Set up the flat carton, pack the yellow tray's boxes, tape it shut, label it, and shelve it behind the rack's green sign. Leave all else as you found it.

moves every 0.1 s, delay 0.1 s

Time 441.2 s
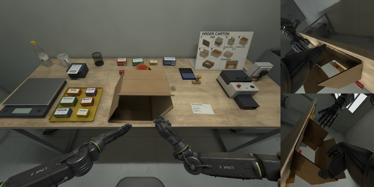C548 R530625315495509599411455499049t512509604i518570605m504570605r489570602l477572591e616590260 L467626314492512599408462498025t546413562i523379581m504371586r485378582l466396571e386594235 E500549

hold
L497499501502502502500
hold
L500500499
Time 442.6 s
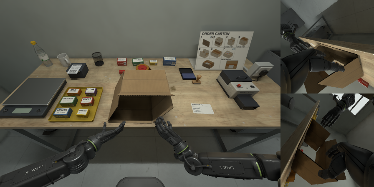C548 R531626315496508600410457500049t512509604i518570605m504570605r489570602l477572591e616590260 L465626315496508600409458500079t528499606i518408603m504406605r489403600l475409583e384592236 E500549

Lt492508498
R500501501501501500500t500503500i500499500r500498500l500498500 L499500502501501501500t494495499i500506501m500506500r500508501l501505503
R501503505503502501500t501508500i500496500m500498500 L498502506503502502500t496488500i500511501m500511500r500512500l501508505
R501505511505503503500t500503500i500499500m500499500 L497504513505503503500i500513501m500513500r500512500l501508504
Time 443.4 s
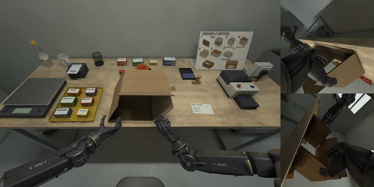C548 R531628322501501600411454501040t513514604i518566605m504568605r489568602l477570591e612594263 L465627322500501600411454501051t513493604i518430605m504428605r490428602l478427592e386594239 E500549

R500500528 L499500528i500502500m500501500r500503500l499502499
R500500526 L500499525t501487499i500507499m500504499
R500499522 L500499521t500498500i500501500m499500500l500499499
R500499515 L501499514t500491499i500505500m500503500l500499499
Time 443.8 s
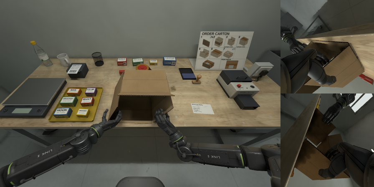C548 R531628330501500600412453501044t513511604i518567605m504567605r489568602l477570591e610595267 L465627331501500600412453501040t513486604i518435605m504432605r490432602l477431592e387595245 E500549

R500499508 L500499507t499505501i500497501m500501501
Lt500504500i500498500
hold
hold
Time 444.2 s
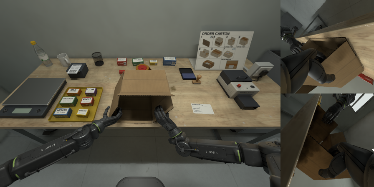C548 R531628334501500600412453501044t513511604i518567605m504567605r489568602l477570591e610595267 L465627334501500600412453501042t513487604i518433605m504433605r490432602l477430592e388595247 E500549

Lt500501500
hold
hold
L501500499
R500499498
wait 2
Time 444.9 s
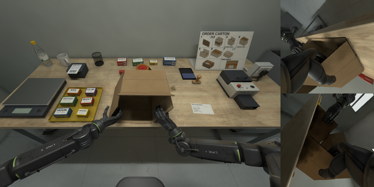C548 R531628333501500600412453501044t513511604i518567605m504567605r489568602l477570591e610595267 L465627334501500600412453501044t513489604i518433605m504433605r490432602l477430592e388596247 E500549

hold
Rt500503500i500497500m500497500r500497500l500496500 Lt500497500i500503500m500503500r500503500l500503500
Rt500505500i500495500m500495500r500495500l500493500 Lt500495500i500505500m500505500r500505500l500505500
Ri500495500m500495500r500495500 Lm500505500r500505500l500506500
Rt500505500i500495500m500495500r500495500l500494500 Lt500495500i500505500m500505500r500505500l500505500
Rt500504500i500495500m499495500r500495500l500494500 Lt500496500i500505500m500505500r500505500l500505500
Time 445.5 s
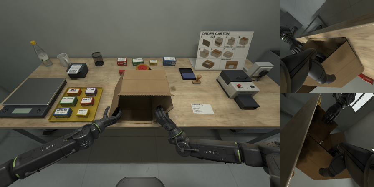C548 R531628333501500600412453501035t513515604i518563605m504563605r489564602l477564591e610595267 L465627334501500600412453501035t513485604i518437605m504437605r490436602l477435592e388596247 E500549

Rt500504500i500495500m499495500r500495500l500494500 Lt500496500i500505500m500505500r500505500l500505500
Rt500504500i500495500m500495500r500494500l500495500 Lt500496500i500505500m500505500r500505500l500505500
Rt500504500i500495500m500495500r500494500l500495500 Lt500496500i500505500m500505500r500505500l500505500
Rt500504500i500495500m500495500r500494500l500495500 Lt500496500i500505500m500506500r500505500l500505500
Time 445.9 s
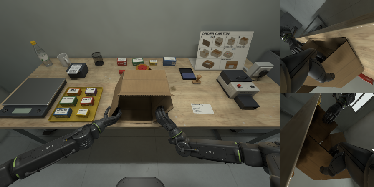C548 R531628333501500600412453501024t513520604i518557605m503557605r489557602l477557591e610595267 L465627334501500600412453501024t513480604i518443605m504443606r490442602l477441592e388596247 E500549

Rt500504500i500495500m500494500r500494500l500495500 Lt500496500i500505500m500506500r500505500l500505500
Rt500504500i500495500m500494500r500494500l500496500 Lt500496500i500505500m500506500r500505500l500505500
Rt500504500i500495500m500494500r500494500l500496500 Lt500496500i500505500m500506500r500505500l500505500
Rt500505500i500495500m500494500r500494500l500496500 Lt500496500i500505500m500506500r500505500l500505500
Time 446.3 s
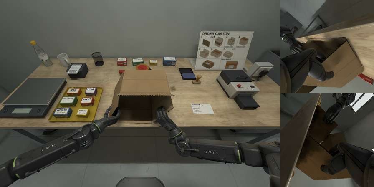C548 R531628333501500600412453501014t513524604i517551605m503550606r489550603l477551591e610595267 L465627334501500600412453501014t513476604i518449605m504450606r490448602l476447592e388596247 E500549

Rt500505500i500495500m500494500r500494500l500496500 Lt500495500i500505500m500506500r500505500l500505500
Rt500505500i500494500r500495500l500496500 Lt500495500i500505500m500501499r500505500l500505500
Rt500505500i500494500m500500499r500498499l500496500 Lt500495500i500506500r500505500l501505500
Rt499505500r500500499 Lt500495500r500504500
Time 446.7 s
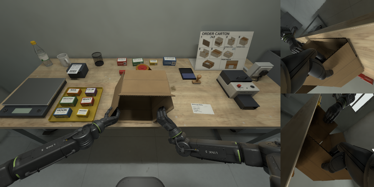C548 R531628333501500600412453501003t513530605i518545606m503545606r489544603l477547591e610595267 L465627334501500600412453501004t513471605i518454606m504454606r490454603l476453592e388596247 E500549

Ri500498499l500498500 Lt499495500i500501499r500500499
Rt501511496i499492497m500495499r501498499l500495500 Lt500494498i499505498m500501500r500502499l500504500
Rt503522489i499486494m501491497r501497499 Lt502483492i499511495m500504498r500504498
Rt504531483i498481491m501489496r501496498 Lt504472485i498517492m500507496r501504498l501502499
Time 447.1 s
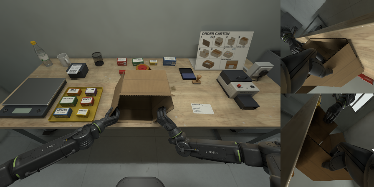C548 R531628333501500600412453501000t513532605i518543606m503544605r490544602l477543592e610595267 L465627334501500600412453501001t513469605i518457606m504454605r489455602l476457592e388596247 E500549

Rt504531483i497483491m501492496r500497499 Lt504469482i498517491m500507496r501504498l502502499
Rt504533482i495483491m500492496 Lt504468483i497517492m500507498l501502499
Ri496482491l501499500 Li497518491r500503499l501502499
Rm500491496 Lm501506497
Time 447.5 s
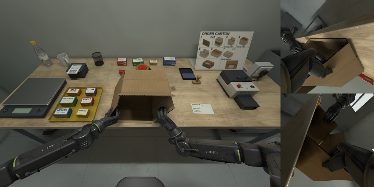C548 R531628333501500600412453501000t513532604i518542605m503542605r490543602l476541592e610595267 L465627334501500600412453501000t513468604i519457606m503457604r490456602l477457592e388596247 E500549

Lm501506496
hold
hold
R504492502499499500500 L506493500499500499500
R507484505498499499500 L512485501498499498500
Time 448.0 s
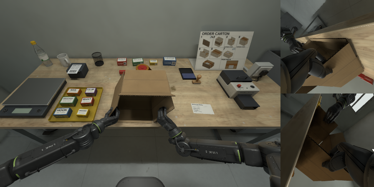C548 R531628334501501600411454501000t513532604i519542606m501542605r489543602l477541592e610594267 L465627334501500600412453501000t513468604i518458606m503457604r489456602l477457592e388595247 E500549

R509474508495498497500 L515475504495499496500
R509467508492498496500t504532483m503491495r501497499l501497499e519471499 L513467505492498495500
R507461507489498495500 L507461507489499494500
R504459506487499495500 L503459507487499494500
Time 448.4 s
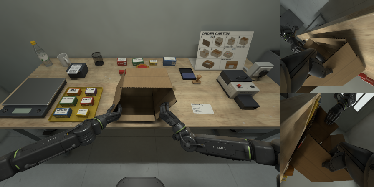C548 R534618336500509600409458503000t513532604i519542605m504542605r490542602l476541592e616586266 L469618336499508600410457503000t513468604i518458606m503457604r489456602l477457592e387591255 E500549

R502458505486499495500 L499459507485499494500
R501459504485499496500 L499460506484499494500
R501461505484498496500 L499461506484499494500
R500463505484498496500 L500463506484499494500
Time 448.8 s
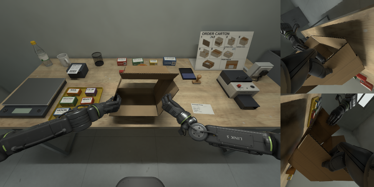C548 R535606339500526597407464510000t514532604i519542605m505542605r490542602l476541592e621575265 L469606338499526597407464508000t513468604i518458606m503457604r489456602l477457592e384581263 E500549

R499465507484498496500i497482491l503498499 L500466507484499495500
R499466507484498497500 L499468507483499496500
R499467508484498497500 L499468507483498496500
R499468507483498497500 L500468508483498496500
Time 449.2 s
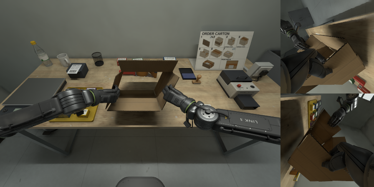C548 R535595341499543590405471513000t514532604i518542605m505542605r490542602l477541592e623565268 L469595341499544590405471513000t513468604i518458606m503457604r489456602l477457592e384572269 E500549

R499470507483498497500e499459513 L501469508484498496500
R499471507483497497500 L501472508484498496500
R499474508483498497500 L500475508484498496500
R500477509483498497500 L500478509483498496500
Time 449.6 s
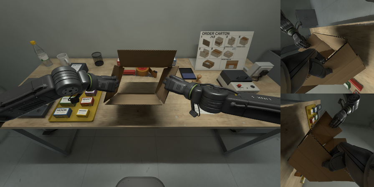C548 R534586344499559580404478515000t513532604i518542605m505542605r490542602l477541592e622551272 L469586344499560580404477516000t513468604i518458606m503457604r489456602l477457592e386567275 E500549

R500481509483498498500 L500481509483498496500
R499483508483498498500 L501483508483498496500
R499485508483498498500 L501486508484497497500
R499487508483498499500 L500488508484497498500
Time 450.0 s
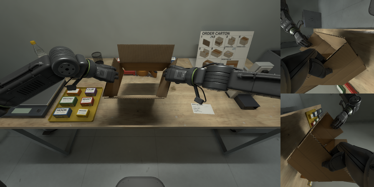C548 R534582347499574567403484516000t513532604i518542605m505542605r490542602l478541592e619539275 L469581346500574567403484517000t513468604i518458606m503457604r489456602l477457592e390564281 E500549

R500488508483498499500 L500489508484497498500
R500490508483499499500 L501489507484497498500
R500491508483498499500 L501490507483497498500e513487516
R500492507483498499500 L500491507483497498500e512482515
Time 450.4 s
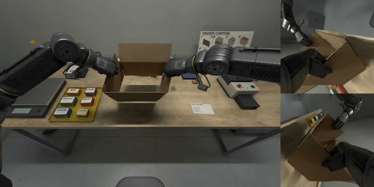C548 R534579349500585552402489517000t513532604i518542605m505542605r490542602l478541592e615531278 L469579349500586551402489517000t513468604i518458605m503457604r489456602l477457592e394562287 E500549

R500494507483498499500 L500493506483497498500e511479514
R500496506483499499500 L499495506484498498500e511481513
R500497506483499500500 L500497506484498499500e512482513
R500499506483500500500 L500498506484499499500e514483514
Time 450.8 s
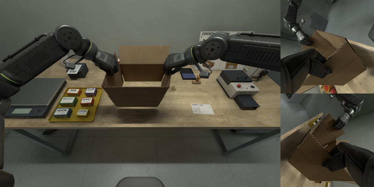C548 R534578351500594534402494516000t513532604i518542605m505542605r490542602l478541592e611530283 L469578351500594534402494517000t513468604i518458605m503457604r489456602l477457592e397556291 E500549

R500502505483500500500t504532483i498483492m499490494r500497498l501497499 L500501505483499500500e515484514
R500503505483500500500e489502512 L499502505483499500500e516485513
R500505504483500500500 L499505505483499500500
R500506504484501500500t504531483m498489494e487503512 L499506505484499500500e517488513
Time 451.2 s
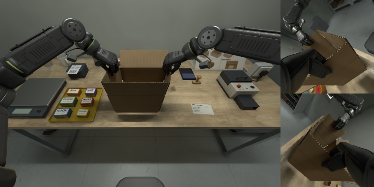C548 R535580353500599515401497517000t514532605i518542605m507542605r490542601l478540592e606531288 L469579352500599514401498517000t513468604i518458606m503457604r489456602l477457592e402551295 E500549

R499506504486501500500 L499506504487499500500
R499505503489501500500 L499504503490499500500e513491509
R499503501i498484492m501492495l501498499
L500500499497500500500
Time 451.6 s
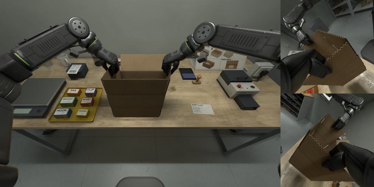C548 R534581354500600501401500517000t513532605i518541605m503541605r490541601l477540592e602532292 L469580353500600501401500517000t513468604i518458605m503457604r489456602l477457592e406548298 E500549

L500499498
Rt505532482m500490494
hold
hold
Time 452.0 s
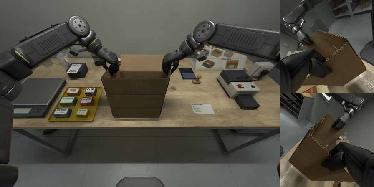C548 R534581354500600500402500517000t514532604i518542605m504542605r490542601l477540592e602532292 L469580353500600500402500517000t513468604i518458605m503457604r489456602l477457592e406547298 E500549

R500502500501497500500 L500502500501496500500
R500504501502494500500 L500504501502493500500e496497497
R500507501503489500500 L500507502503488499500e492494495
R500509501504487500500 L500509502504486499500
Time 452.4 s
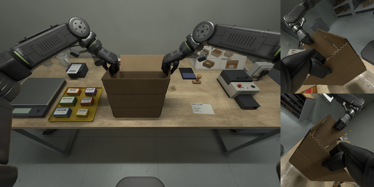C548 R534582354500600502401500511000t514532604i518542605m504542605r490542601l477540592e601533293 L469582354500600502401500511000t513468604i518458605m503457604r489456602l477457592e405547297 E500549

R500511500504487500500 L500512500504486499500
R500514499503490499500 L500513498503489499500
R500512499501494499500 L500512498502492500500
R501509499501497500500 L500510499t506469483
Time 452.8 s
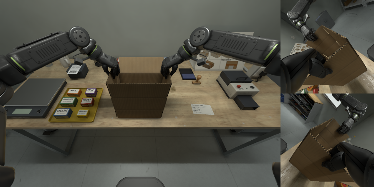C548 R534588355500600505400500498000t514532604i518542605m504542605r490542601l477540592e600537295 L469587354500600505400500498000t513468604i518458605m503457604r489456602l477456592e401548295 E500549

R501505499500498500500t504531483r501498499l500498499 L500506499500497500500
hold
hold
Rr500499500
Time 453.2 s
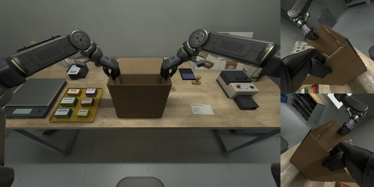C548 R534589355500600505400500496000t514532604i518542605m504542605r490541601l477539592e600538296 L469588355500600506400500496000t513468604i518458605m503457604r489456602l477456592e401549295 E500549

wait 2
Rt502517494i499492497m500495498l500499500 Lt503483494i498509497m500503499r500502499l500502499
Rt500499500i500499500m500499500r500500499l500499500 Lt500499500i500501500m500501500r500501500l500500501
Ri500501500m500501500r500501500l500501500 Lt500501500i500499500m500499500r500499500l500499500
Rt500499500i500502500m500502500r500502500l501500499 Lt500501500i501498500m500498500r500498500l500498500
Rt500499500i500505501m500503500r500503500l500503500 Lt501501499i501495501m500497500r500497500l500498500
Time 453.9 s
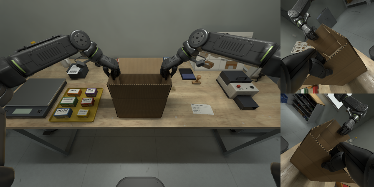C548 R534589355500600505400500496001t513529605i517543606m504543605r490542601l477540591e600538296 L469589355500600505400500496001t512471605i518458605m503456604r489455602l477455592e401549295 E500549

Rt500498500i500506501m500503500r500504500l499504500 Lt501501499i501494501m500497500r500496500l500496500
Rt500493499i500509499m500510500r500509501l498516501 Lt501507499i501486499m500491500r500493500l500490500
Rt500488499i500519497m500515500r500513501l499519501 Lt500513500i500479497m500488501r500489500l500488500
Rt499486499i500520497m500512499r500516501l500518500 Lt500513500i499480497m500485501r500485500l500487500
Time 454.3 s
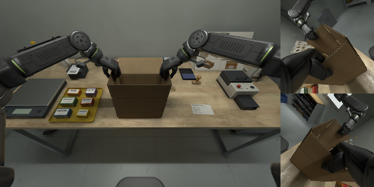C548 R535589355500600505400500496015t513524604i517550605m503552605r490551602l476553592e600538296 L469589354500600505400500496016t513476604i519448605m503448604r489448602l477446592e401549294 E500549

Rt499492500i500514499m500511500 Li499488499
Ri500505501r500508500l501507499 Lt500503500i499497501l500492499
hold
Rm500502500
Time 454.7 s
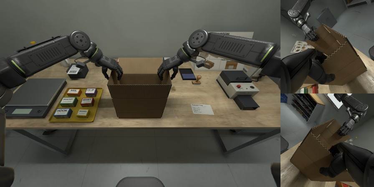C548 R535589355500600505400500496035t512516604i517564605m503562605r490563602l477564592e600538296 L469589354500600505400500496035t513485604i517436605m503437605r489436602l477436592e401549294 E500549

hold
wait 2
R500487498503500501500 L500487498503501499500
R500475496505500502500 L500474497505502498500
R501462494509500504500 L499462495509502497500
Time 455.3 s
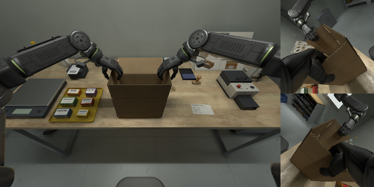C548 R534588355499600506400500496035t512516604i517564605m503563605r490564602l477565591e601537294 L469587354501600507400501496035t513484604i517437605m503437605r489436602l477435591e400548293 E500549

R503457493511501505500 L497458493511503496500
R511461497513501506500e517490482 L490462494513503495500
R519471502513501506500 L481471496513503495500
R525483505511501505500 L474482497512502496500
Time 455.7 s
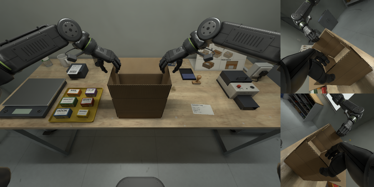C548 R536575354494598519400495497035t512516604i517564605m503563605r490564602l477565591e607534289 L467574353505598519400506500035t513484604i517437605m503437605r489436602l477435591e396546290 E500549

R525491505509501504500 L473490498509502497500e483501482
R519497503 L480496498505501498500
L489498498
hold
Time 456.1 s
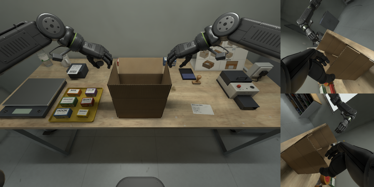C548 R543571356490595528401490497035t512516604i517564605m503563605r490564602l477565591e611535285 L460571353509595528400509502035t513484604i517437605m503437605r489436602l477435591e391546284 E500549

R501499499
hold
hold
hold
R500501502499500499500t500503500i500498500m500498500r499498500l500496500 L500501503499500500500t500497500i500502500m500502500r500503500l500504500
